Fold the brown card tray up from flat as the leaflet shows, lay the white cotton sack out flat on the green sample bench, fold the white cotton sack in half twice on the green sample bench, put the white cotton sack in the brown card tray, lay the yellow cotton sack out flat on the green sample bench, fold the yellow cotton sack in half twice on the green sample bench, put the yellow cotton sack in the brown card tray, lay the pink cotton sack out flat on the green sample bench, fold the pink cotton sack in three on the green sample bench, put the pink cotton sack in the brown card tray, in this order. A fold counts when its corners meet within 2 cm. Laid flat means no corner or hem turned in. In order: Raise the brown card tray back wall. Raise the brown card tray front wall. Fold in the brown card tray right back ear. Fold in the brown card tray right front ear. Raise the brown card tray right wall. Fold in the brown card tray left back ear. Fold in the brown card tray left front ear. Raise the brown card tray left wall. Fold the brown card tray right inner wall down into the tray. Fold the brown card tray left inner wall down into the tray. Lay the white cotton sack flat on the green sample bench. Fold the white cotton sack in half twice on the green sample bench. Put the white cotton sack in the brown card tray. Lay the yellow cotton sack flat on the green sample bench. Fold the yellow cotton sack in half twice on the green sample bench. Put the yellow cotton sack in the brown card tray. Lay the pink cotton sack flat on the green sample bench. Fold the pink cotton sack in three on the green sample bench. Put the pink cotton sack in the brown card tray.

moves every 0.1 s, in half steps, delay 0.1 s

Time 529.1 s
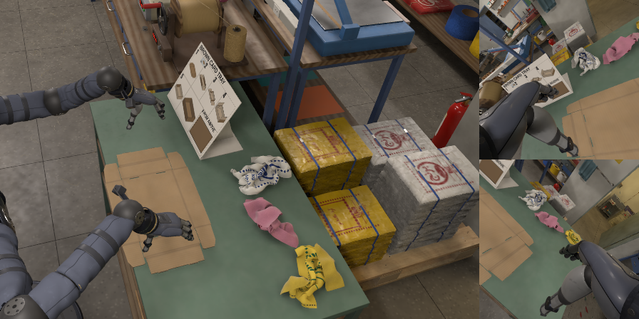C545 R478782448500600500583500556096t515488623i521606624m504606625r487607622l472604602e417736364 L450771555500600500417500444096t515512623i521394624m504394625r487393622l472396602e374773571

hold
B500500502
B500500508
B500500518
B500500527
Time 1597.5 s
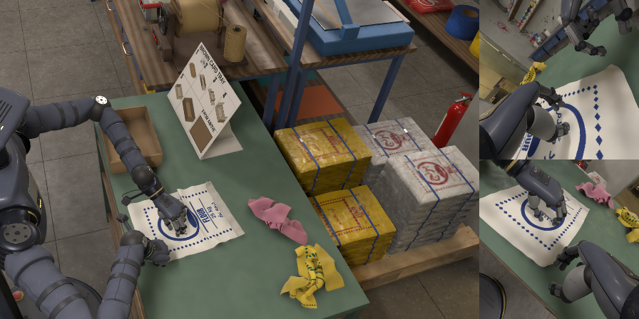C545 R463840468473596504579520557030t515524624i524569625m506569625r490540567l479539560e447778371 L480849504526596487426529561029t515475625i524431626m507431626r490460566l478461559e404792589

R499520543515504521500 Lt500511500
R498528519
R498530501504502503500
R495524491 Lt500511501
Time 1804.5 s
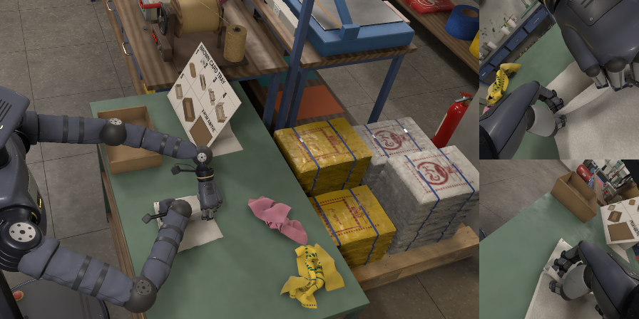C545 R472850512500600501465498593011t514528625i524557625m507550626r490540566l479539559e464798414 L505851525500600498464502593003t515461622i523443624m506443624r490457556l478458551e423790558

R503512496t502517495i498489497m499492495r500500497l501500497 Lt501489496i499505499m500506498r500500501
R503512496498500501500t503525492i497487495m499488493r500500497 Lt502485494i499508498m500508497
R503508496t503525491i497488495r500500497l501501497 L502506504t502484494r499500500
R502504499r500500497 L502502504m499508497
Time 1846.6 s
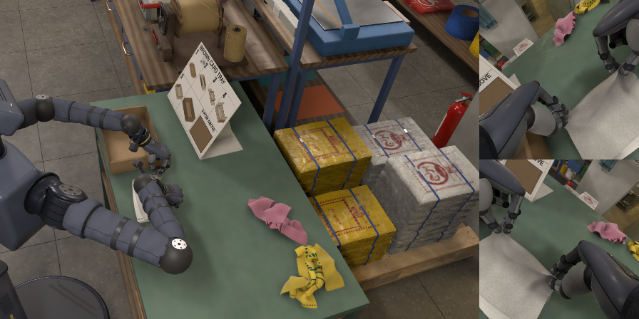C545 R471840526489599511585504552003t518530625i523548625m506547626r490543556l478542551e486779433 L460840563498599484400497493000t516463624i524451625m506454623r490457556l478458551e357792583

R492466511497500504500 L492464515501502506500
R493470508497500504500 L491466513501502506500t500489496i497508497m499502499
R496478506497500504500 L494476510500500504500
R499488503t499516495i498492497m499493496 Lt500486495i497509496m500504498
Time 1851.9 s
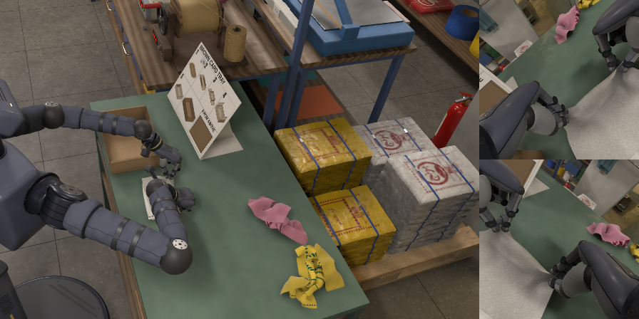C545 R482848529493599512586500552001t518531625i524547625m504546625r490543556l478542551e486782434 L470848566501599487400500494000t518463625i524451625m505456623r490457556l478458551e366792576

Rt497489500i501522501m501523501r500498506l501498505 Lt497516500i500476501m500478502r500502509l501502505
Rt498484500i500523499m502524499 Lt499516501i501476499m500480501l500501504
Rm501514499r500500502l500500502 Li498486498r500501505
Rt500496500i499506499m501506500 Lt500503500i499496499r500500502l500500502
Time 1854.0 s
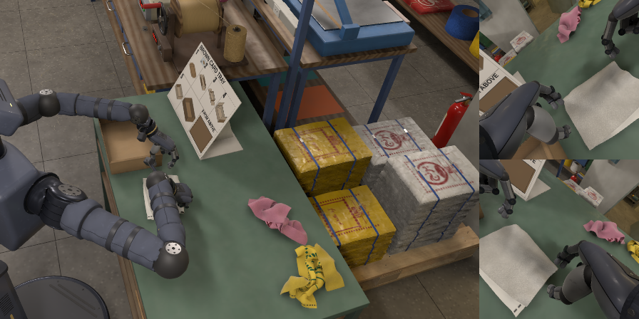C545 R477834522481598508584512553040t515519624i523574625m507574625r490541566l479539560e483774427 L461834568490598483401488492040t515481625i524425625m506426625r490460566l479461560e363784581

L496498502499500503500
hold
hold
hold
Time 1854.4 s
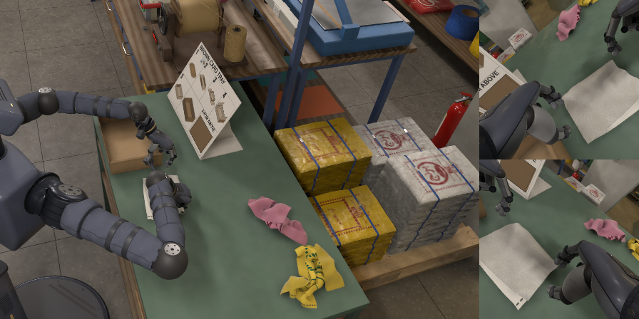C545 R476834521480598507584514553040t515519624i523574625m507574625r490541566l479539560e483773425 L460834569488598482401486492040t515481625i524425625m506426625r490460566l479461560e362783582

R511496483499492498500 L497502481503498496500t500498500i500502500m500502500
R527490464499486498500 L495504460506494495500t500495499m500502499
R542484441500480496500 L491508435511490490500t501487497i499506499m500506498r500500498l500499498
R551480424500474496500e446446424 L490510418513488486500t499500500i500501500m500501500r500501500l500499500
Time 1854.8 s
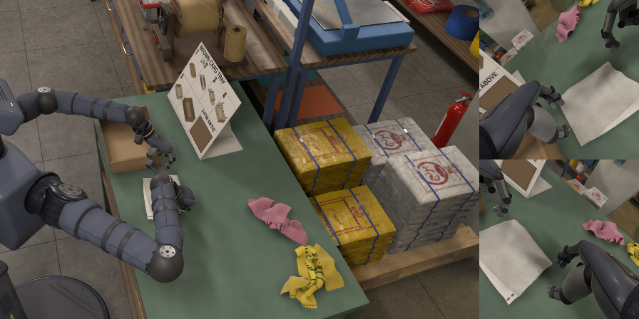C545 R480832516480598505580513559040t515519624i523574625m507574625r490541566l479539560e480769420 L460834563491598485401490488035t515477624i524427625m506428625r490460566l479461560e361783583

R553482424500472496500 L492512410514490484500t500504501m500499501
R550486432501474497500 L497516407513490486500r500500501l500500501e516520483
R545492443501476497500 L503520404512490487500e527542468
R541498452501480497500 L508522402511492486500t500501500e535542459
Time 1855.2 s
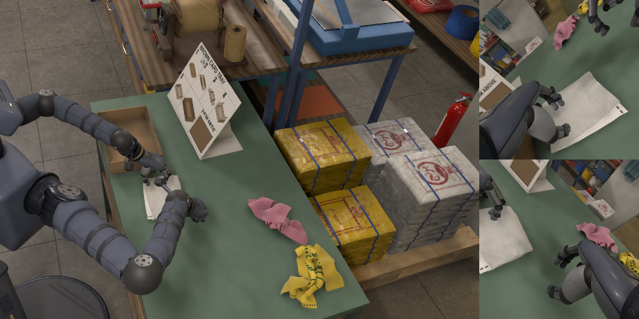C545 R491829500483598502567511574040t515519624i523574625m507574625r490541566l479539560e469758406 L459837544503600495402502480035t515478624i524428625m506428625r490460566l479460559e362785582

R536500457501482497500 L509520403511492486500e535552451
R532498461502484499500 L508520410510492488500e531566442
R520500474502488499500 L507520438507496492500e518558452
R512500487 L504520469e506540472
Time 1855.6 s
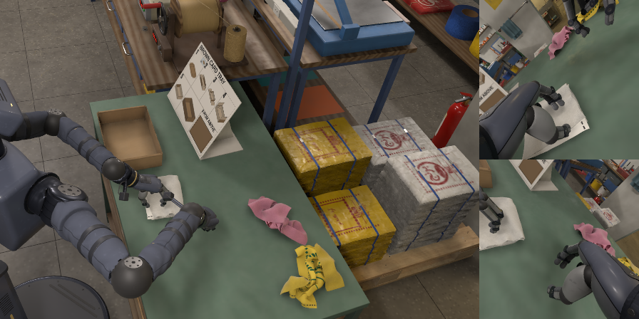C545 R499829491483599501557509582040t515519624i523574625m507574625r490541566l479539560e463754401 L461842524513599503404513475036t515479624i524428625m506428625r490460566l479460560e369797571

R504500498 L500522491e498532483
L499522498500498500500e493526490
L498522501e491526491
R499500498 L499520498e491526491
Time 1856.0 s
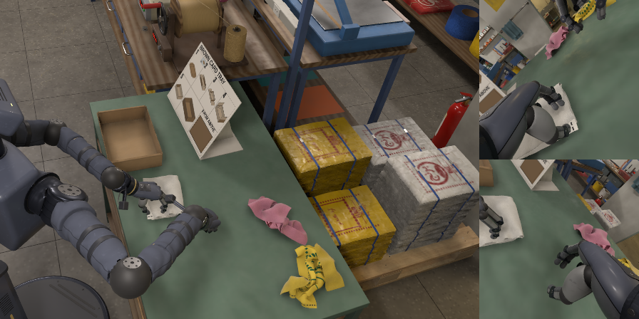C545 R500829490484599501556509583040t515519624i523574625m507574625r490541566l479539560e463754401 L461847522514599504404514474036t515479624i524428625m506428625r490460566l479460560e369804567

L500516500
L500512500
hold
L498502501
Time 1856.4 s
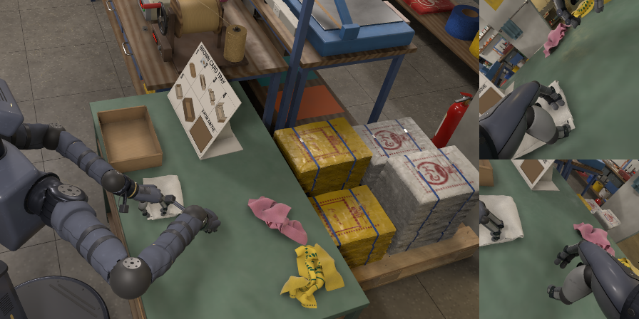C545 R500829490484599501556509583040t515519624i523574625m507574625r490541566l479539560e463754400 L461850522514599504404514474036t515479624i524428625m506428625r490460566l479460560e368808565

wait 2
Lt500496500i500504500m500504500
Lt500495500m500505500
L497502499i500504500m500505500
Lt500493499i499503500m500504499
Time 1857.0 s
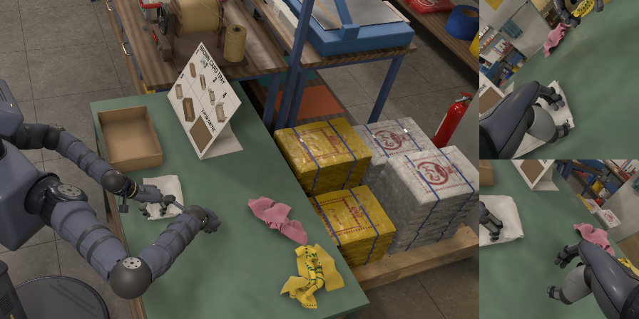C545 R500829490484599501556509582040t515519624i523574625m507574625r490541566l479539560e463754400 L461850522513599504404514474030t515476624i524431625m506431625r490460566l479460560e368808565

L496500500t502477493i498511497m500511496r500500497l500500498
L496500500t504464485i498519494m499518492
L497500499t503473488i499515495m499514494r500500497l501500497
L497502499t501492497i499507498m500505499r500500497
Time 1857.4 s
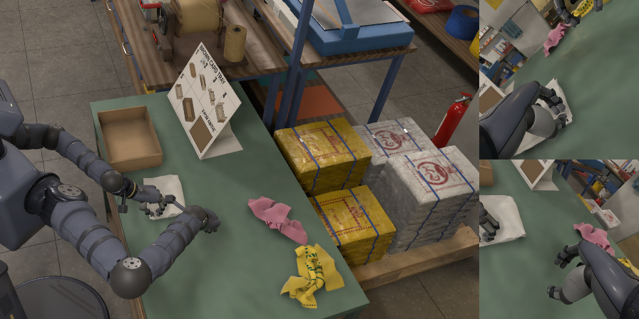C545 R500829490484599501556509582040t515519624i523574625m507574625r490541566l479539560e463754400 L460850521514599504404514474000t517455619i522441623m506443621r490460564l478460558e367808566

Lt500501502i499504500m501500502r500500497l501499498
L497500499t500504503i499503500m501499502r500500497l500500498
Lt500505503i500502500m500499502r500500497l500500498
Lt499505502i500502500l500500498
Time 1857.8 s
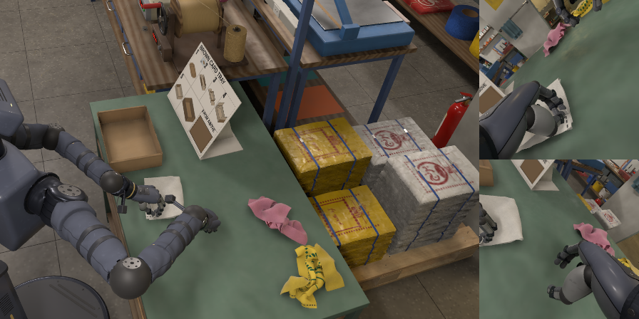C545 R500829490484599501556509582040t515519624i523574625m507574625r490541566l479539560e463754400 L460850521514599504404514474000t516455620i523441624m506444623r491460561l479460555e367808566

Lt499505502i501500501m500499501r499499498l500499498
Lt499505502
Lm500499501r499498501l500500501
Lt500503501r500499502
Lr500500503l501501503
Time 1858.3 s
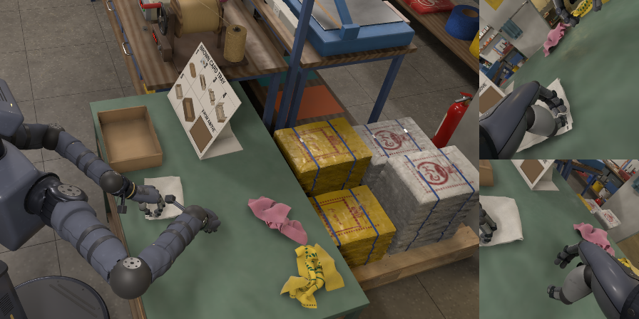C545 R500829490484599501556509582040t515519624i523574625m507574625r490541566l479539560e463754400 L460850521514599504404514474003t515461623i524442625m506443624r490459558l478459553e367808566

Lr500501503
Lt500503501l501501502
L500498500r500500502l500500502
L500494500r500500502
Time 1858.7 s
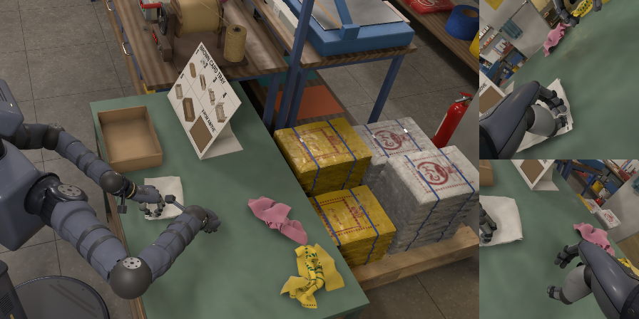C545 R500829490484599501556509582040t515519624i523574625m507574625r490541566l479539560e463754400 L460850521514599504404514474004t515462623i524442625m506443625r490460562l479461556e367808566

L498492501l500500501
L498492501
L500494500r500500501
L500496500
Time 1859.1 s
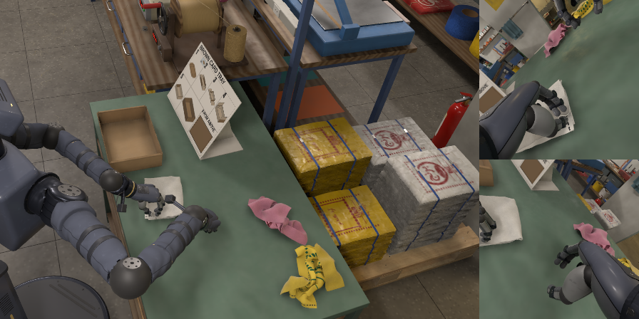C545 R500829490484599501556509582040t515519624i523574625m507574625r490541566l479539560e463754400 L459849521514599504404514474007t515464624i524442625m506443625r490460564l478461558e367808566

Lt500508501i500492501m500491501r500500502l500500502
hold
Lt500507500i500493500
hold
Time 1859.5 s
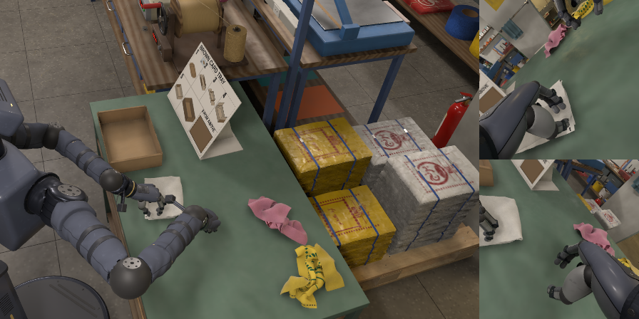C545 R500829490484599501556509582040t515519624i523574625m507574625r490541566l479539560e463754400 L460848521514599504404514474021t515471625i524435626m506435626r490460566l478461559e367808566

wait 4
L499500498
hold
hold
hold
Lt500501500m500499499
L497498499
L492498497m500499500
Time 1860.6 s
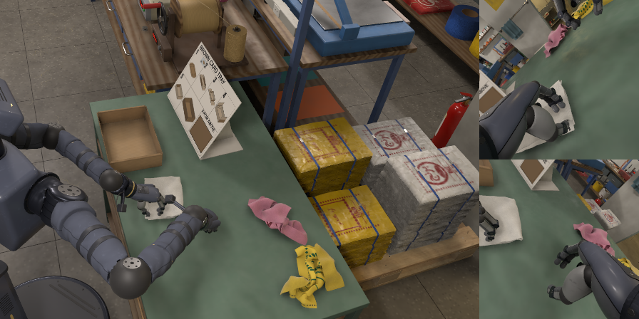C545 R500829490484599501556509582040t515519624i523574625m507574625r490541566l479539560e463754400 L459848521514599504404514474024t515473624i524434625m506434625r490460566l478461560e367808566

L489498497
L489500497
L491500496
L488500495
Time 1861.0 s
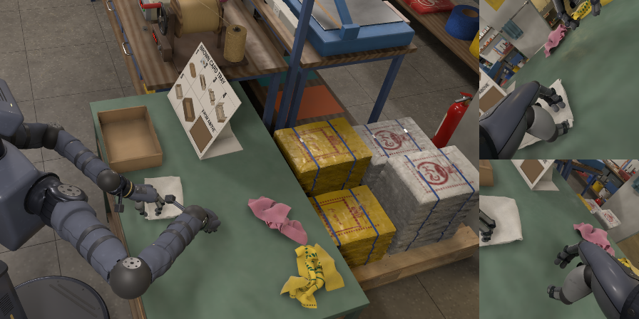C545 R500829490484599501556509582040t515519624i523574625m507574625r490541566l479539560e463754400 L457848520514599504404514474025t515473624i524434625m506433625r490460566l478461560e367808566

L486498494
L483498493
L481498494
L479500495
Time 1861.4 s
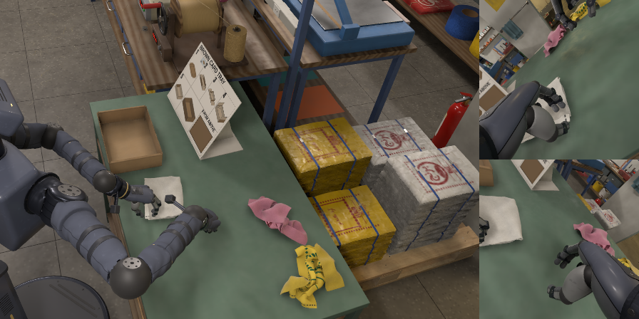C545 R500829490484599501556509582040t515519624i523574625m507574625r490541566l479539560e463754400 L454848519514599504404514474025t515473624i524434625m506433625r490460566l478461560e365809567

L481498494
L487490496
L490482498
L497472504
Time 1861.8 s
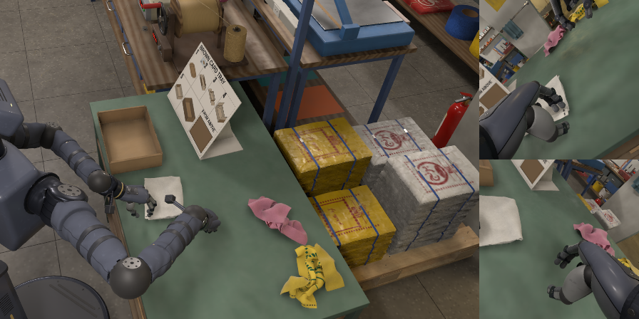C545 R500829490484599501556509582040t515519624i523574625m507574625r490541566l479539560e463754400 L451846518514599504404514474025t515473624i524434625m506433625r490460566l478461560e364810568

L501464506
L503468505
L502478504e505484506
L501488502
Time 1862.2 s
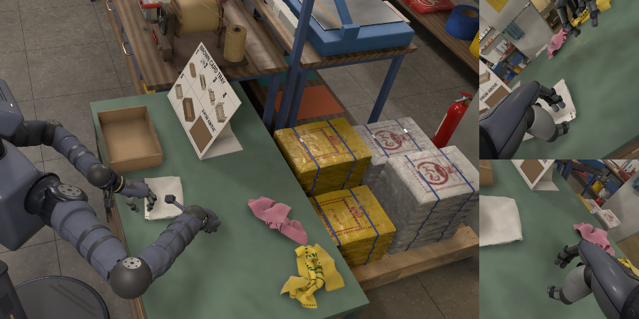C545 R500829490484599501556509582040t515519624i523574625m507574625r490541566l479539560e463754400 L451840519514599504404514474025t515473624i524434625m506433625r490460566l478461560e365807569

hold
hold
hold
R494502510500506500500t500494500i500506501m500506500 L505496522497504504500t500509500i500491500m500492500
R489504522499514498500 L511494548494508505500t500513500i500486500m500487500
